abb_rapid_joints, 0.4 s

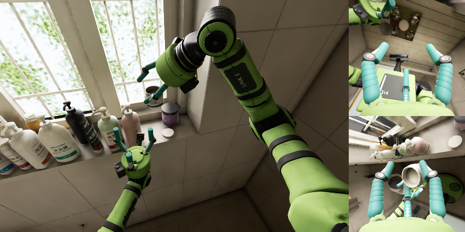R joints 73 30 -33 114 -107 98 49, 510 -65 326, 49 52 -70, 39 -85 -35, 63. L joints 19 -4 -36 74 4 90 7, 403 5 261, -7 -5 100, 68 73 9, 88. Torso joints 830. Camera 131 -24 549, 73 -22 -65, -29 -96 0
T_ROB_R: MoveAbsJ [72.8,30.2,-32.9,113.7,-107.0,98.2,49.5], vmax, fine, tool0;
T_ROB_R: g_MoveTo 62.6;
T_ROB_L: MoveAbsJ [19.3,-3.6,-36.5,73.9,3.7,89.9,7.1], vmax, fine, tool0;
T_ROB_L: g_MoveTo 88.0;
Set_torso [829.6];

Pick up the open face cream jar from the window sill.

T_ROB_R: MoveAbsJ [83.5,26.8,-43.9,126.4,-103.8,97.8,73.5], vmax, fine, tool0;
T_ROB_R: g_MoveTo 47.9;
T_ROB_L: MoveAbsJ [19.0,-5.0,-38.6,72.8,7.9,89.1,5.6], vmax, fine, tool0;
Set_torso [825.9];
